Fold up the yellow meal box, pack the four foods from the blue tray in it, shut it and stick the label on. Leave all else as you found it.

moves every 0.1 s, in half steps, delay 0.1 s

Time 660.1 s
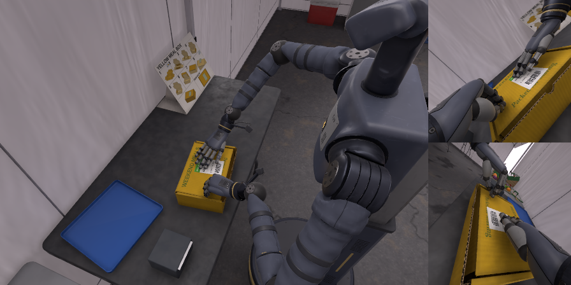C547 R496736445487598484440480423029t556604574i527642599m510653602r480645598l460623585e564641504 L493725397464591521578542453000t514452622i521446626m504448625r488449622l473447609e538686295

R546510503m491492508r502503496
R557512496i500503495r502500499
R558510492i501500500m497491510r502497504
R558510492m501490510
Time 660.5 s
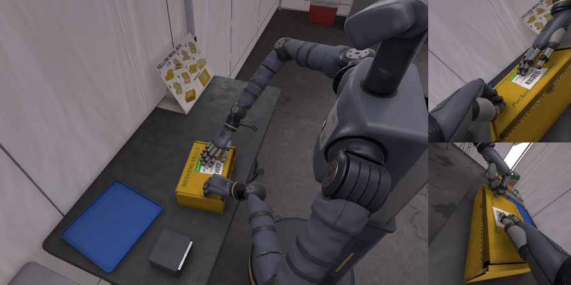C547 R505736445488598486438481424031t556604574i526645594m495654600r481648593l460623585e570640508 L493725397464591521578542453000t514452622i521446626m504448625r488449622l473447609e538686295

R558510492i500498503m503491510r501499501
R558510492m506491510r501499501
R551512498m507490511r501499501
R532510513m508490511
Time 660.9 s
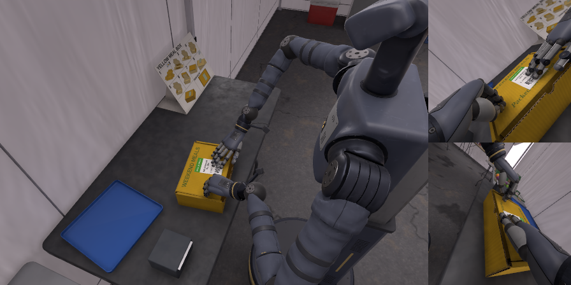C547 R515736444488598486438481424030t556604574i527643597m494654600r481645596l460623585e575639511 L493725397464591521578542453000t514452622i521446626m504448625r488449622l473447609e538686295

R510510522m508489511
R479510522m507489512
R457510517m507488512r500499502
R446508516m503488512r500499502
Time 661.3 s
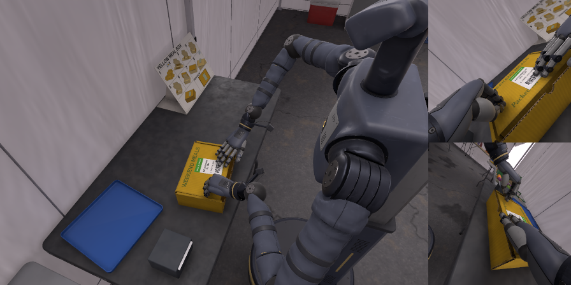C547 R516736447488598485439481423030t556604574i527643597m508654601r482645597l460623585e577640511 L493725397464591521578542453000t514452622i521446626m504448625r488449622l473447609e538686295

R441510513m500488511r500500501
R439510511m496489511
R439510513m494490510
R440510515m492489511
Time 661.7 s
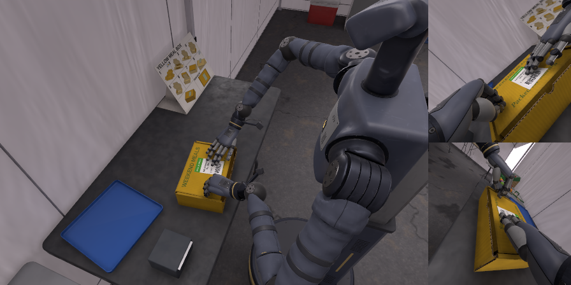C547 R505736449487598484440480423029t556604574i527643597m515652602r483645598l460623585e571641508 L493725397464591521578542453000t514451622i521446626m504448625r488449622l473447609e538686295

R451510516m490489511
R473510525m489489511r500501499
R501510529m489489511r500500499
R529512517m489489511
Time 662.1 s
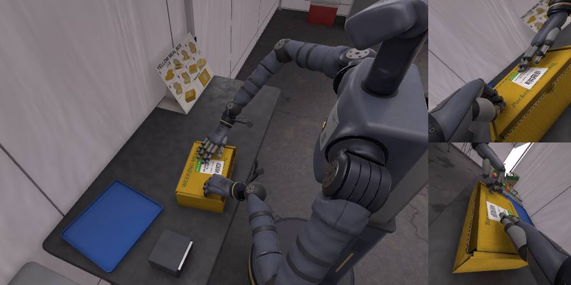C547 R497736452487598484440480423029t556604574i527643597m512652602r483645597l460623585e568641506 L493725397464591521578542453000t514452622i521446626m504448625r488449622l473447609e538686295

R547512505m490489511
R555512497m493488512r499500500
R558512494m497488512r500500501
R560512491m502488512
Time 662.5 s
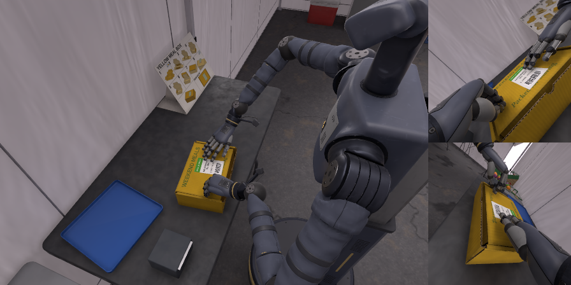C547 R505736453487598485438481424030t556604574i527643597m496653601r482645597l460623585e573639510 L493725397464591521578542453000t514452622i521446626m504448625r488449622l473447609e538686295

R560512491m505489512
R559512489m507489512r501501499
R551512491m508489512r501500499
R530510495m509489512
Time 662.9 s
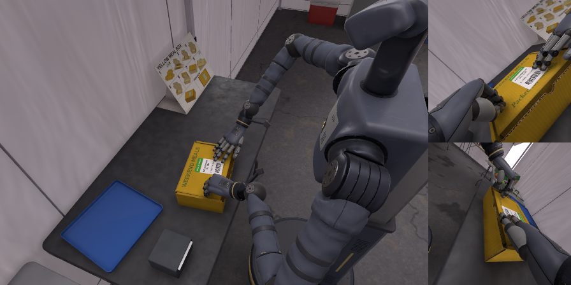C547 R517736451487598486438481424030t556604574i527643597m495653601r482645597l460623585e581639513 L493725397464591521578542453000t514452622i521446626m504448625r488449622l473447609e538686295

Rm509489512
Rm510489512r499500500
Rm510490511r500500501
R508512498m510490510r500500501
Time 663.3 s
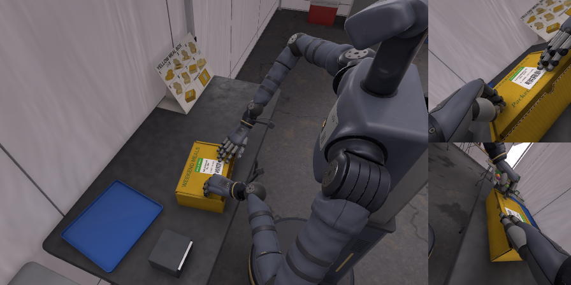C547 R520736451487598486437481424030t556604574i527643597m498653602r482645597l460623585e583639514 L493725397464591521578542453000t514452622i521446626m504448625r488449622l473447609e538686295

R511512495m511490510
R513510493m509490510
R512510489m509488511r500501499
R510510481m509488511r500501498
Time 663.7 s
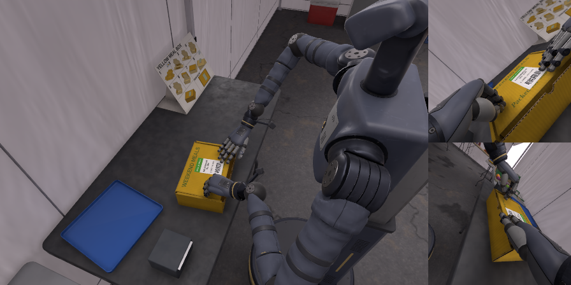C547 R521736450487598485437481425030t556604574i526643597m502653602r482645598l460623585e583639514 L493725397464591521578542453000t514452622i521446626m504448625r488449622l473447609e538686295

R506512474
R503512470
R500512467r500501498
R498512466
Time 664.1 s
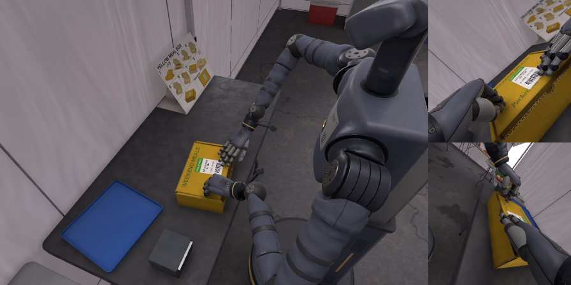C547 R521736444487598485437480425029t556604574i527643597m507652604r483644599l460623585e581640513 L493725397464591521578542453000t514452622i521446626m504448625r488449622l473447609e538686295

R498510466r500501498
R498512466m503491508r500502497
R496512466r500502496
R496512468r500503495
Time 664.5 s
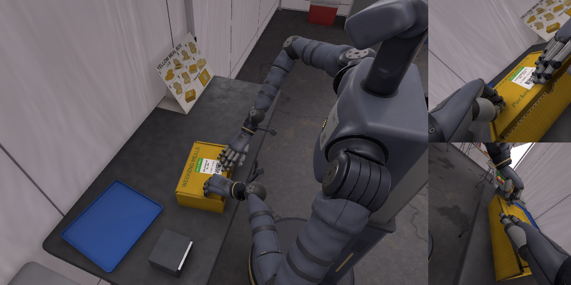C547 R520736439487598485438480424028t556604574i526643597m509650605r483643600l460623585e578641511 L493725397464591521578542453000t514451622i521446626m504448625r488449622l473447609e538686295

R497510470m501492508r500503495
R498510476m500492508r500503495
R500512482m500493507r500500499
R499512488m499494506
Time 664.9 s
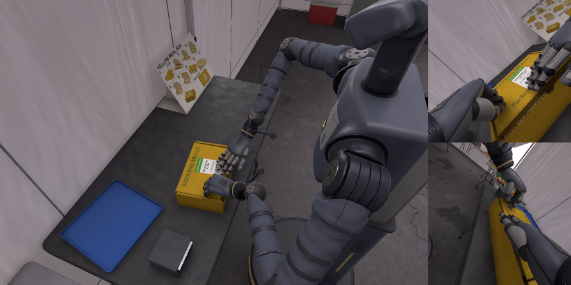C547 R519736434487598484438480424028t556604574i527643597m507650605r483643600l460623585e574641509 L493725397464591521578542453000t514451622i521446626m504448625r488449622l473447609e538686295

Rm499495505r500499500
Rm498496505r499503497
Rm498496504
Rm498497503r500503496
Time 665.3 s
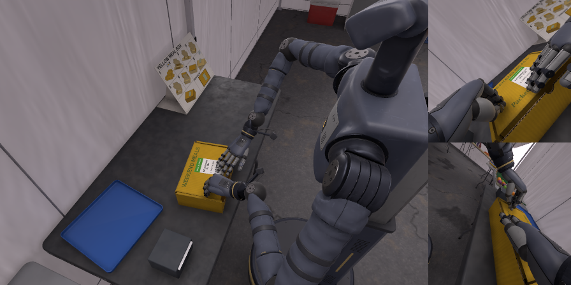C547 R519736434487598484438479424029t556604574i527643597m506651604r482643600l460623585e573641509 L493725397464591521578542453000t514451622i521446626m504448625r488449622l473447609e538686295

R495510495m499497503r500504495
R487510499m499497503r500503497
R478510503r500502497
R470508505m497497504
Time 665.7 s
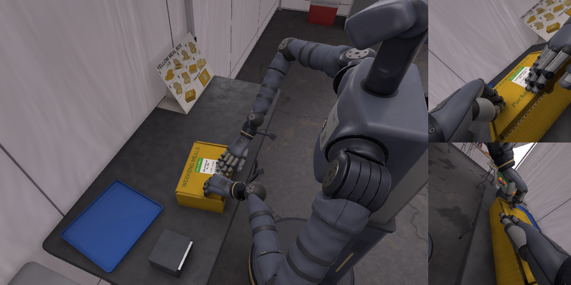C547 R518736434487598485439480424029t556604574i527643597m507653602r482646597l460623585e573641509 L493725397464591521578542453000t514451622i521446626m504448625r488449622l473447609e538686295

R467506506m496496505r500499500
R465502507m495495506
R465492507m494495506r500499501 L501512498
R468476506m494495505 L503504497
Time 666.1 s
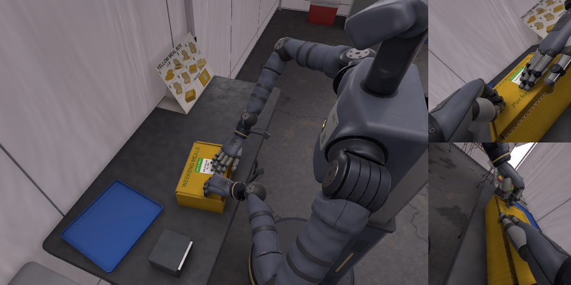C547 R512736435488598485439481423030t556604574i527643597m507654602r482645597l460623585e568640507 L493725397464591521578542453000t514451622i521446626m504448625r488449622l473447609e538686295

R471462501505506495500m495497504 L503492497
R477452489510516489500m499500500 L504480499
R481450482513524486500m502503497 L504472499
R483456482515526484500m503503496 L508480498503500503500
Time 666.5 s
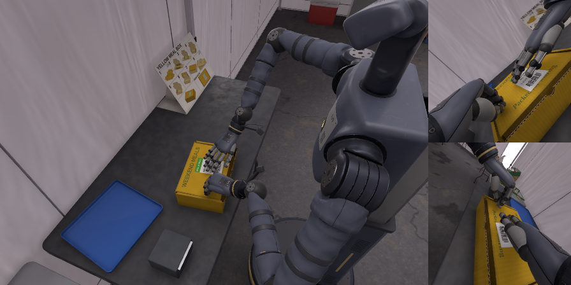C547 R506726434494599492430490429028t556604574i526643597m502651605r482644598l460623585e556623502 L494722397465591521578541453000t514452622i521447626m504450625r488449622l473447609e537685294

R482460484515526484500 L513490501506502507500
R478464485515526484500 L520494505506502509500
R478468485515526484500e451430428 L524492506507502513500
R477472483515526484500e461446434 L529494507510504514500
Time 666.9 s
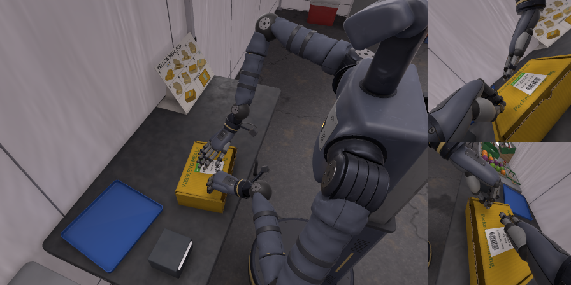C547 R502719431504600502418504443030t556604574i526643597m504653602r482644598l460623585e545609491 L497719398461589525576547454000t514452622i521447626m504450625r488449622l473447609e539686293

R479476481513526484500e467456434 L531496507510504514500
R476480479510526483500e471464435 L533498508510502514500
R475484482507526480500e474472436 L533500508510502514500
R472484480505528480500e477476440 L531502509510504516500
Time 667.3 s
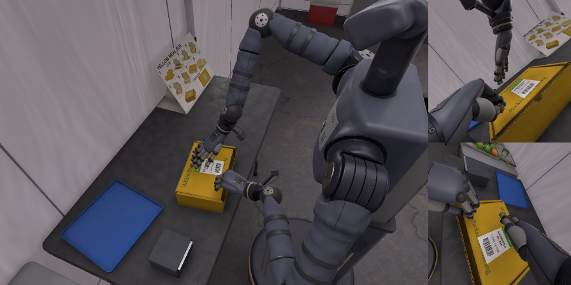C547 R498714428518598508410520461030t556604574i526643597m504653602r482644598l460623585e538599477 L503718400452582532569558456000t514452622i521447626m504450625r488449622l473447609e546688292

R470488481506528482500e480486445 L531506509508504516500
R470490479506528482500e484506463 L535512508508502515500
R468490479506528482500e488526484 L537514509510502514500
R466494480505526480500e486542495 L535516510510502514500
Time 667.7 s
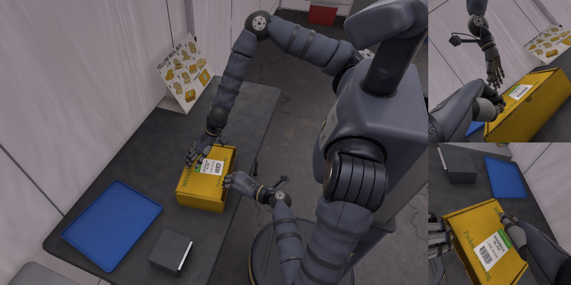C547 R491711423533594507408534481030t556604574i526643597m504653602r482644598l460623585e533596466 L510720401444573538561568459000t514452622i521447626m504450625r488449622l473447609e552689292

R463498483505526480500e484554496 L530518511510502514500
R452508483506526482500e483574490 L523522511510502514500
R447524486504524484500e486588485 L516528508509502512500
R455542493501520487500e489594482 L510534508507502511500e502510508
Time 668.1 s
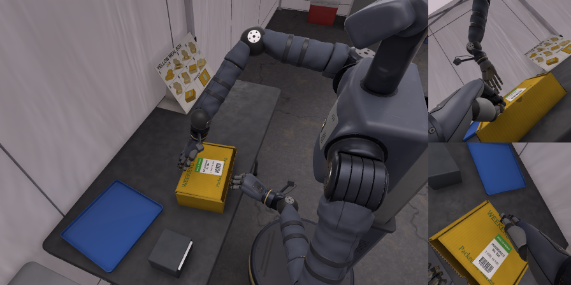C547 R481712419549587502413549503030t556604574i526643597m504653602r482644598l460623585e529614463 L517724404437563545552578464000t514452622i521447626m504450625r488449622l473447609e557692295

R469552500500514492500e497588486 L506534509506500507500
R486552503e502570493 L504530507503500505500
R499542504500502500500e504546499 L501522504
R502520501e502522501
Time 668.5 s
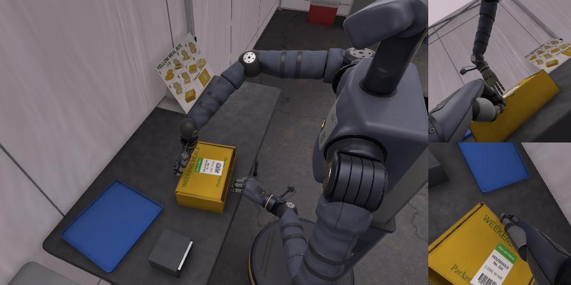C547 R477722419553585498415553508030t556604574i526643597m504653602r482644598l460623585e529627461 L517730405434559547548581466000t514452622i521447626m504450625r488449622l473447609e557693298

hold
hold
hold
L499500502
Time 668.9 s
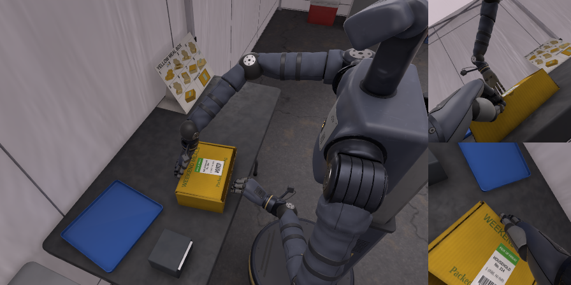C547 R477723419553585498415553509030t556604574i526643597m504653602r482644598l460623585e529630461 L517731405434559547548581466000t514452622i521447626m504450625r488449622l473447609e557694299

R504500501 L493500504
R508502500e504506509 L489500505
R510502500e505510513 L491500504
R510502500e505508511 L491502504
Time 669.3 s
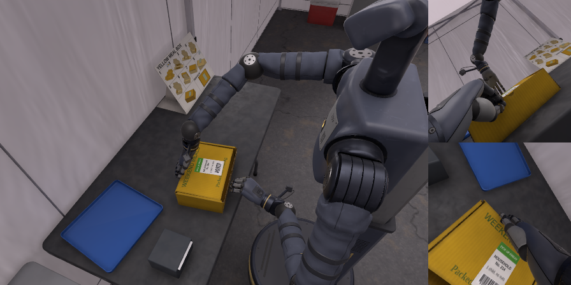C547 R479724419552585498415552509030t556604574i526643597m504653602r482644598l460623585e530631463 L516731406434559547548581466000t514452622i521447626m504450625r488449622l473447609e556694300

R510500498 L493500504
R508498498 L494500501
R506500499 L494500501
R506500499 L494500501
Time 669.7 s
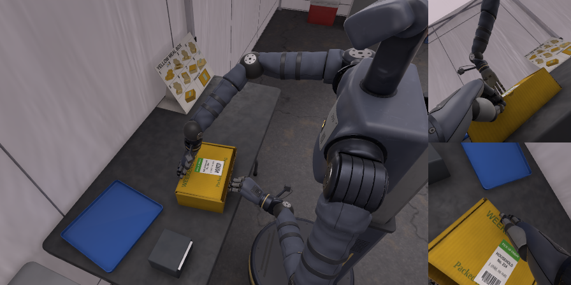C547 R480723419552585498415552509030t556604574i526643597m504653602r482644598l460623585e530631464 L514731407434559547548581466000t514452622i521447626m504450625r488450621l473447609e556694300

R506500499 L494500501
R506500499 L494500501
R508500498 L494500501
R508500498 L494500501
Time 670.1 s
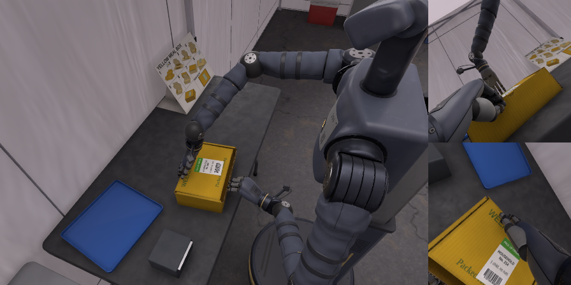C547 R482723418552585498415552509030t556604574i526645595m504653602r482644598l460623585e530630465 L514731407434559547548581466000t514452622i521447626m504450625r488452620l473447609e555694300

R508502498i501498502 L493500504
R508502498i501497504e504510507 L493500504
R510502498i501497504e507514511 L494500501502500500500
R510502498e504512509
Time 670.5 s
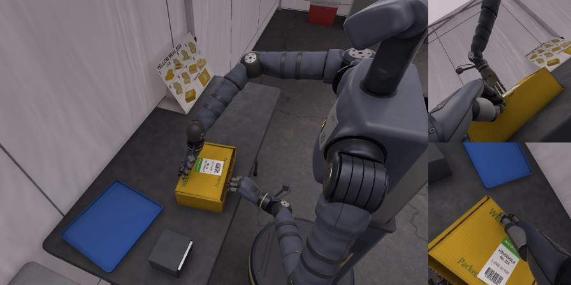C547 R483723418552585498415552509031t556604574i526646593m504653602r482644598l460623585e531631466 L513731407434559547548581466000t514452622i521447626m504450625r488452620l473447609e555694301

R510502498i501495506 L495500503
R509502496
Ri501494507
R508502498i501494507
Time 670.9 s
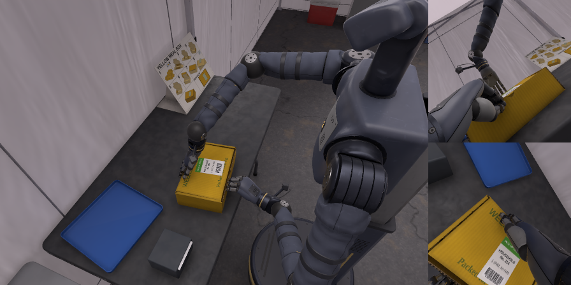C547 R483723418552586498415552509031t556604574i526646593m504653602r482644598l460623585e531632467 L512731408434558547548581467000t514452622i521447626m504450625r488453620l473447609e555695301

Ri501493508
hold
Ri501493508
Ri501493508
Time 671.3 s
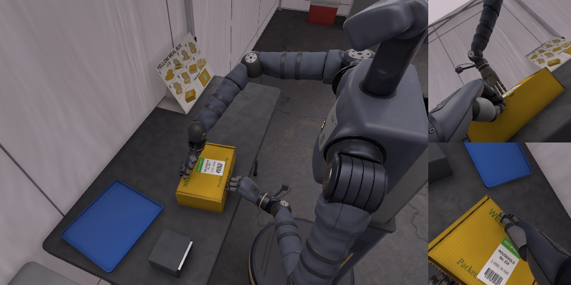C547 R484723418552586498415552509030t556604574i527645595m504653602r482644598l460623585e531632467 L512731408434558547548581467000t514452622i521447626m504450625r488453620l473447609e555695301

R503502497
R501502498 L500502500
R498502500 L504502499
R494502501 L508500498
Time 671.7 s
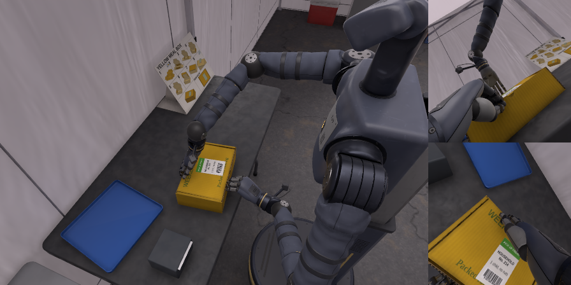C547 R483723418552586498415552509029t556604574i527642599m504653602r482644598l460623585e531632467 L513731408434558547548581467000t514452622i521447626m504450625r488452621l473447609e555695301

R490500502i500496504 L509498496
R488498503i499497503 L513496493
R484492504i499498502 L514494488
R485480506i499504496 L514488480
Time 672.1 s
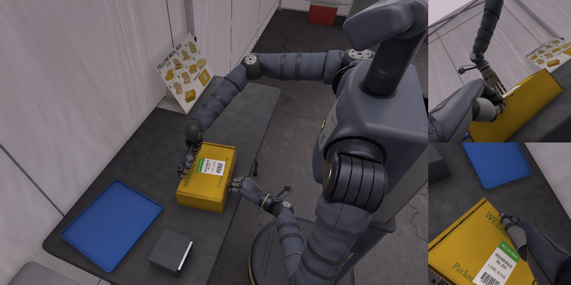C547 R481723419552585498415552509027t556604574i527638603m504653602r482644598l460623585e531633466 L515730406434558547548581467000t514452622i521447626m504450625r488450622l473447609e556694300

R487468507i500506494 L514478472
R494454510 L512468464
R501446514 L508462459
R507444519e507458527 L505458453
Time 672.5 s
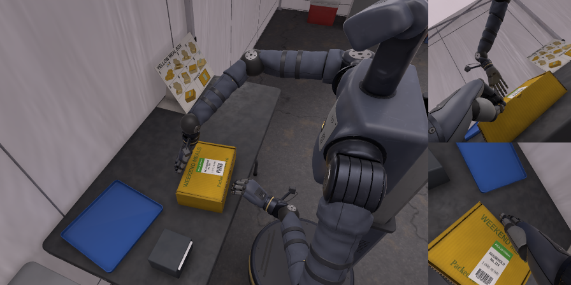C547 R479713421552585498415552509030t556604574i527643597m504653602r482644598l460623585e531628469 L517723398434559547548581467000t514452622i521447626m504450625r488450622l473447609e557690290

R513446517 L501460454
R513454517 L498468459
R512468516 L495476472
R506484509 L497486486
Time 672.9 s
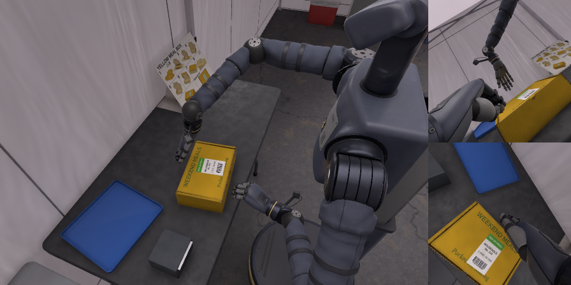C547 R481704425552585498415552509030t556604574i527643597m504653602r482644598l460623585e533622473 L517717390434559547548581467000t514452622i521447626m504450625r488450622l473447609e556684283

hold
hold
hold
hold
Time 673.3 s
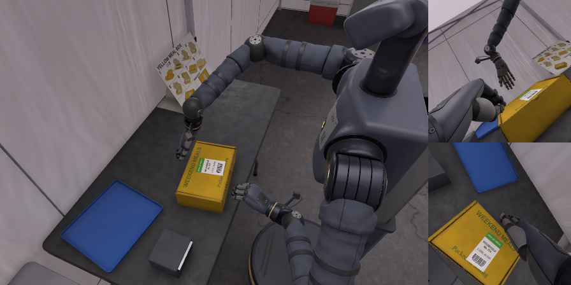C547 R481703425552585498415552509030t556604574i527643597m504653602r482644598l460623585e534620475 L517716389434558547548581467000t514452622i521447626m504450625r488450622l473447609e556683281

R512496516501500504500 L499496494t502489495i499511496m500502499r500497501l499498501
R524492531500502510500 L497492488498500499500t501508502i500494501m500492501r499483503l498488503
R539490548500504515500 L497486480t500535504i502470502m499466503r499471502l498467501
R549488558500502516500e549468572 L496480474497500497500t500544503i500460500m500462502r500463499l500463497
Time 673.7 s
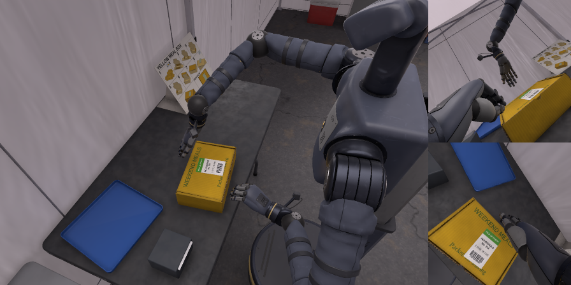C547 R485702430548588498413548510030t556604574i527643597m504653602r482644598l460623585e536619480 L516714387435559547549581466000t515455623i522444627m504446625r487440624l471440612e556682280

R558486566501502520500 L492478469497500497500t500537500i499472499m500471499r501473498l501475496e484470469
R565486568499504521500 L490478467497500497500t500521498i498484497m501486498l502490497e482468469
R568488567499504521500 L487478466497500497500m500492498r500493499l501493497
R568486567501502522500 L487478466497500497500
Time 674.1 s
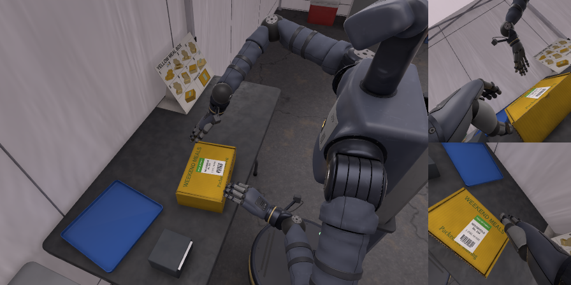C547 R498700444534594497407534512030t556604574i527643597m504653602r482644598l460623585e550613497 L514710380436562546551578464074t515498625i521408626m504410626r488408622l472409609e553675274

R570490565501504522500 L488478468497500495500
R572494565501504522500 L488476468497500495500
R573494562504504524500e612510552 L487476466494500493500
R577496559504504524500e623516546 L485478467494500493500
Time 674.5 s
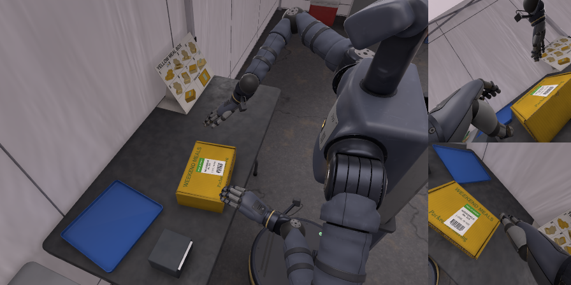C547 R515697460513599498402513515030t556604574i527643597m504653602r482644598l460623585e579613515 L511704372440567544554575461079t515500625i521406625m504406625r487405622l473408608e549664265

R578496557504504524500e644538540 L484478469494500493500
R582498558503504522500 L484480469494500493500
R580500554503504522500 L484480471496500493500
R571498546503504520500 L485480475496500493500
